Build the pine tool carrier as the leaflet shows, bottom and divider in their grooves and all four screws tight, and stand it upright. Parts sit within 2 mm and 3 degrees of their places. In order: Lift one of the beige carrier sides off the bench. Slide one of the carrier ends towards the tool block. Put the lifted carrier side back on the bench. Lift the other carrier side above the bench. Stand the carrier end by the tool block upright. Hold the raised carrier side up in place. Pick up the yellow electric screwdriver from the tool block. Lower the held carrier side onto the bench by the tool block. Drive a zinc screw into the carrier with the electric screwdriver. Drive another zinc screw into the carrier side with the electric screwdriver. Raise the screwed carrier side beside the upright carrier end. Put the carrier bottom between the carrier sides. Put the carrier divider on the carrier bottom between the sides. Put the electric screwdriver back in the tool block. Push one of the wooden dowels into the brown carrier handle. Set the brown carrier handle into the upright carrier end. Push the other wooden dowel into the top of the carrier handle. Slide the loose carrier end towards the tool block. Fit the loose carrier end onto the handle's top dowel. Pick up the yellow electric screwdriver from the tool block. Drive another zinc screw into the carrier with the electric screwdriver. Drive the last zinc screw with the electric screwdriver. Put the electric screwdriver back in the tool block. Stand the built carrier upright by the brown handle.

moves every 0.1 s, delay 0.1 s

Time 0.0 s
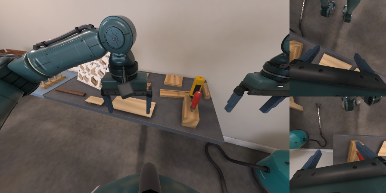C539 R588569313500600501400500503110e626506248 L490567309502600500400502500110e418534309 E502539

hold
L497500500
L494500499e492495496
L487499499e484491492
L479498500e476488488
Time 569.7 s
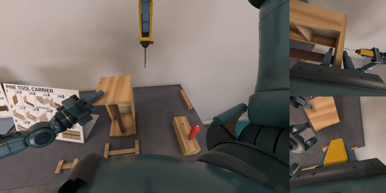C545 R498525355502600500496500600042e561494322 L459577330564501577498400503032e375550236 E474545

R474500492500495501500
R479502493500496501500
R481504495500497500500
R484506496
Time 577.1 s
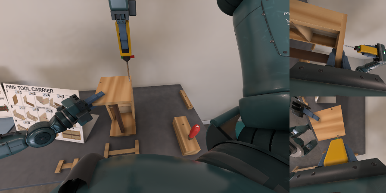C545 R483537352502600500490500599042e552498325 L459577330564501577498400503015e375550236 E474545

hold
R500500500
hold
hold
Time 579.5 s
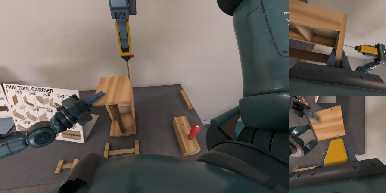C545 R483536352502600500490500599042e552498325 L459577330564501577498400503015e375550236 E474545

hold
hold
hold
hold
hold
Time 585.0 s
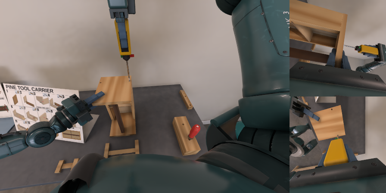C545 R483536351502600500490500599042e551498325 L459577330564501577499400503015e375550236 E474545

R500502500
hold
R500501500
R500501500
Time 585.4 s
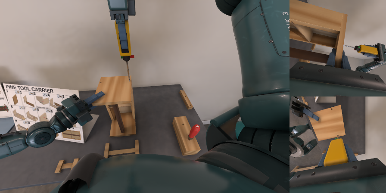C545 R483537351502600500490500599042e552498325 L459577330564501577499400503015e375550236 E474545

R500501500
R500499500
hold
hold
hold
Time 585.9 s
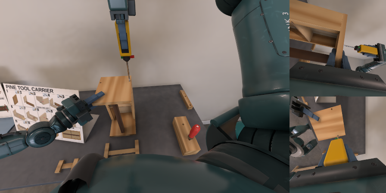C545 R483537351502600500490500599042e552498325 L459577330564501577499400503015e375550236 E474545

hold
R500500500
R500502500
R500504500
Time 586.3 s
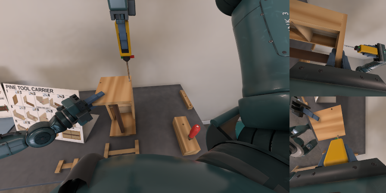C545 R483537351502600500490500599042e552498325 L459577330564501577499400503015e375550236 E474545

hold
hold
hold
hold
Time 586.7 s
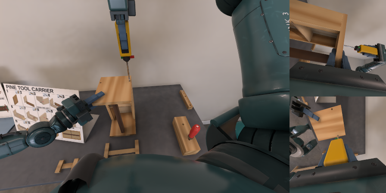C545 R483537352502600501489500599042e552498325 L459577330564501577498400503015e375550236 E474545

hold
R500504500
hold
hold
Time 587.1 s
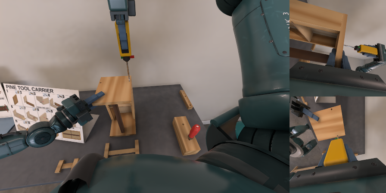C545 R483537352502600501489500599042e552498325 L459577330564501577498400503015e375550236 E474545

hold
R500504500
hold
hold
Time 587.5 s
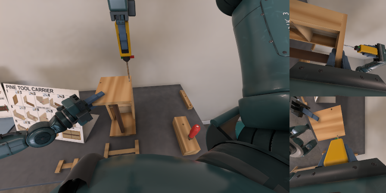C545 R483537352502600501489499599042e552498325 L459577330564501577498400503015e375550236 E474545

R500504500
hold
hold
hold
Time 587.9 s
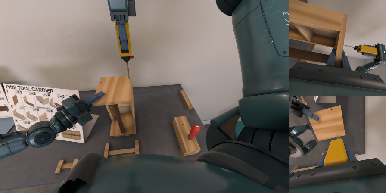C545 R483537352502600501489499599042e552498325 L459577330564501577498400503015e375550236 E474545

R500505500
R500499500500500500500
hold
hold
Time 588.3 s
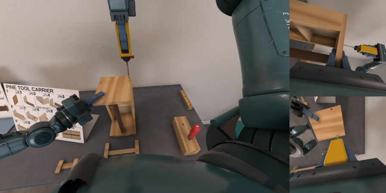C545 R483537351502600501489499599042e552498325 L459577330564501577498400503015e375550236 E474545

hold
hold
R500501500
R500503500
R500504500
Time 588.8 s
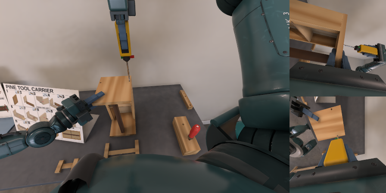C545 R483537351502600501489499599042e552498325 L459577330564501577499400503015e375550236 E474545

R500504501
R500505501
R500506500
R500507500
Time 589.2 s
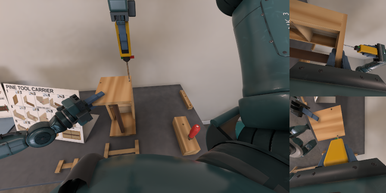C545 R483537352502600501489499599042e552498325 L459577330564501577498400503015e375550236 E474545

hold
R500507501
hold
R500508501
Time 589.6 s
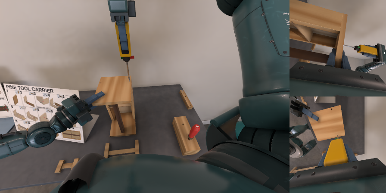C545 R483537351502600502489498599042e552498325 L459577330564501577498400503015e375550236 E474545

hold
R501508502498501500500
hold
R500508501
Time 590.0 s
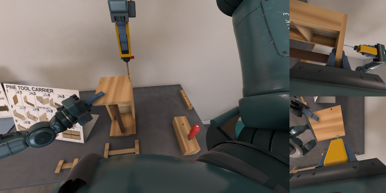C545 R483538352502600501489499599042e553498326 L459577330564501577498400503015e375550236 E474545

R499508500499500499500
hold
R500509501
R501509501
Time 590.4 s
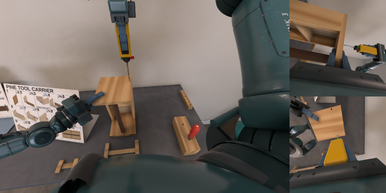C545 R483538352502600501489499599042e552498326 L459577330564501577498400503015e375550236 E474545

hold
R500509502498501499500
R500509502
R500510501
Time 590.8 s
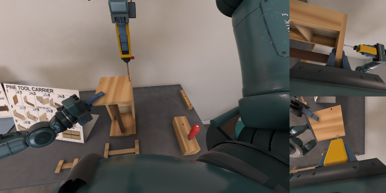C545 R483538352502600501489500599042e552499326 L459577330564501577498400503015e375550236 E474545

hold
hold
R500510501
hold
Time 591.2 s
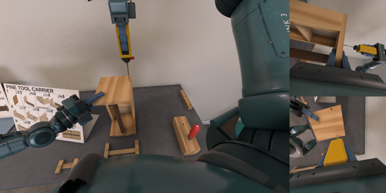C545 R483538352502600501489499599042e552499326 L459577330564501577498400503015e375550236 E474545

R501510501
R501510501
R500511501
hold
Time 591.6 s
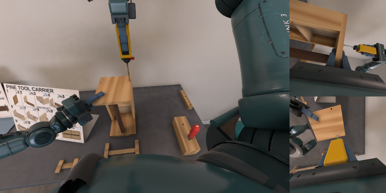C545 R483539352502600501489499599042e552499326 L459577330564501577498400503015e375550236 E474545

hold
R500511501
hold
R501511501
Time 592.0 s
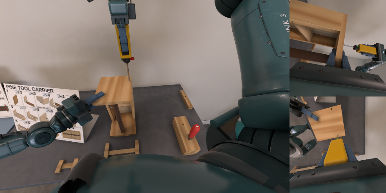C545 R483539352502600501489499599042e552499326 L459577330564501577499400503015e375550236 E474545

R501512501
hold
R500512502498501499500
hold
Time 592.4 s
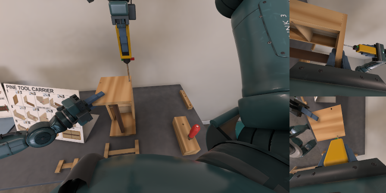C545 R483539352502600501488499599042e552499326 L459577330564501577499400503015e375550236 E474545

R500511501
R500512501
hold
hold
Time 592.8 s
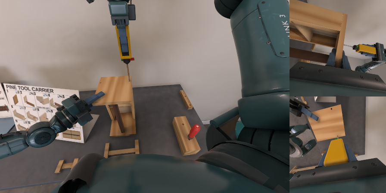C545 R483540352502600501488500599042e552499326 L459577330564501577499400503015e375550236 E474545

R501512501
hold
hold
R500512501
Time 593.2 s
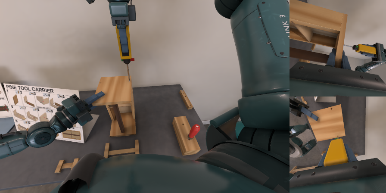C545 R483540352502600501488499599042e552499326 L459577330564501577499400503015e375550236 E474545

hold
hold
R500512501
hold
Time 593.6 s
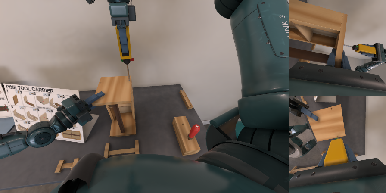C545 R483540352502600501488500599042e552499326 L459577330564501577499400503015e375550236 E474545

R500512503497502499500
hold
R500512501
hold
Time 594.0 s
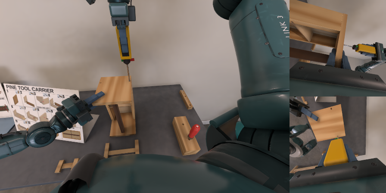C545 R483540352502600499488501599042e552500326 L459577330564501577499400503015e375550236 E474545

R501512500
hold
R501512501
hold
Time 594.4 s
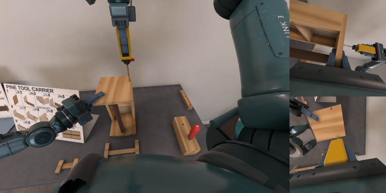C545 R483540352502600500488500599042e552500327 L459577331564501577499400503015e375550236 E474545

hold
R500512501
hold
R501512501
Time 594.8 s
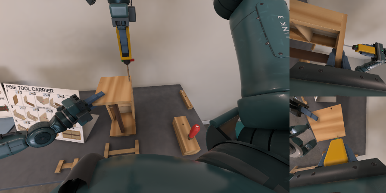C545 R483541352502600500488501599042e552500327 L459577331564501577499400503015e375550236 E474545

R501512501
hold
hold
R500512501
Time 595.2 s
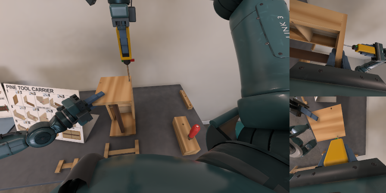C545 R483541352502600500488501599042e552500327 L459577330564501577499400503015e375550236 E474545

hold
hold
R501512501
hold
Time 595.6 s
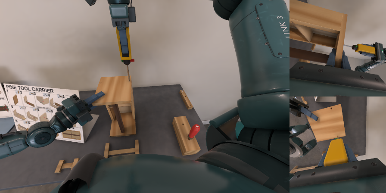C545 R483541352502600500488501599042e552500327 L459577331564501577499400503015e375550236 E474545

hold
hold
R501512502
hold
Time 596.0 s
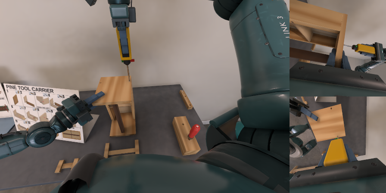C545 R483541352502600500488501599042e552500327 L459577331564501577498400503015e375550236 E474545

hold
R500512501
hold
hold
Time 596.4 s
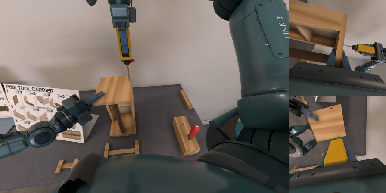C545 R483541352502600499488501599042e552500327 L459577331564501577499400503015e375550236 E474545

R501512501
hold
hold
hold
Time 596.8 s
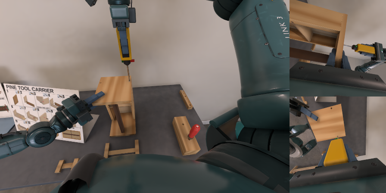C545 R483541352502600499488501599042e552500327 L459577331564502577499400503015e375550236 E474545

R500512502
hold
R501512501499502499500
hold
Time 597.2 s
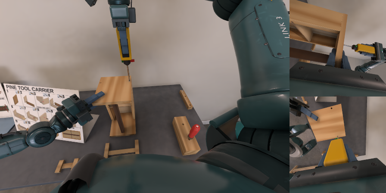C545 R483541352502600499488501599042e552500327 L459577331564501577499400503015e375550236 E474545

hold
hold
hold
hold
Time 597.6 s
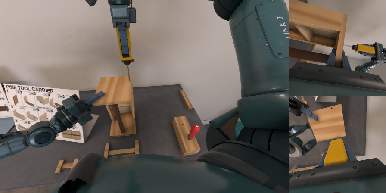C545 R483541352502600500488501599042e552500327 L459577331564501577499400503015e375550236 E474545

hold
hold
hold
hold
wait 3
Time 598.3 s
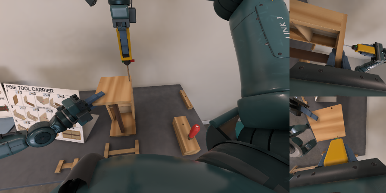C545 R483541352502600500488501599042e552500327 L459577331564501577499400503015e375550236 E474545

hold
R500511502
R500500501500500500500
hold
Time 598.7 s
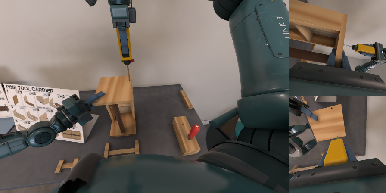C545 R483541352502600499487501599042e552500327 L459577330564501577499400503015e375550236 E474545

hold
hold
hold
R500499500500500500500
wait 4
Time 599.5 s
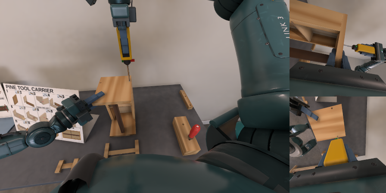C545 R483541352502600499487501599042e553500326 L459577330564501577499400503015e375550236 E474545

R500498500
hold
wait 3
R500498500
R500497500
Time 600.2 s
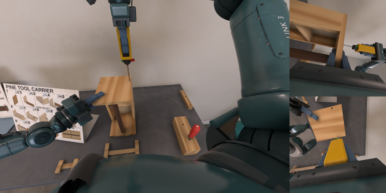C545 R483541352502600499487501599042e553500326 L459577330564501577499400503015e375550236 E474545

R500493500
R502490501 L500501500500500500517
R507489502
R514490504
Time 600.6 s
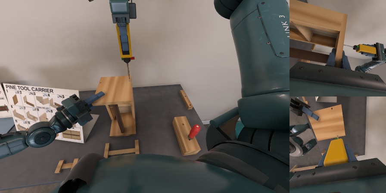C545 R484538352502600499487501599042e553499326 L460578330564502577499400503020e375550236 E474545

R523492506500501500500
R530495508
R536499510500501500500
R540502512
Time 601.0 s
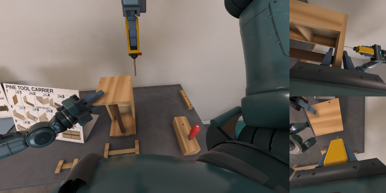C545 R494535355502600499488501599042e563500325 L460578330564502577499400503032e375550236 E474545

R540506511501501500500
R538509512e531509496
R536512516500501500500
R533515518
